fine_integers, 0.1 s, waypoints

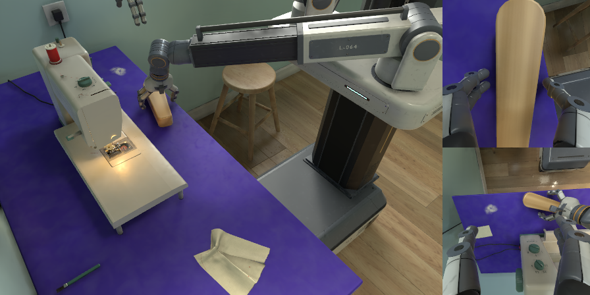R 517 -530 292, 0 0 -100, 0 100 0, 126, tips 0 -75 146, 12 74 147, -12 74 147. L 532 -384 25, -4 -33 -94, -96 28 -6, 90, tips 0 54 146, 12 -53 147, -12 -53 146. Camera 963 535 826, -43 -55 -72, -80 61 1
51737,-53030,29227,0,-31396,-17,12610,0,-7489,14558,1152,7364,14674,-1151,7364,14674,53229,-38416,2540,17167,-23253,3605,8998,0,5416,14570,1151,-5267,14688,-1151,-5317,14639

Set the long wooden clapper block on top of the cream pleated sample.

51681,-53050,29188,0,-31405,0,12610,0,-7487,14559,1151,7360,14675,-1152,7360,14675,53144,-38666,2605,17175,-23156,3753,8962,0,5387,14595,1151,-5260,14623,-1152,-5282,14642
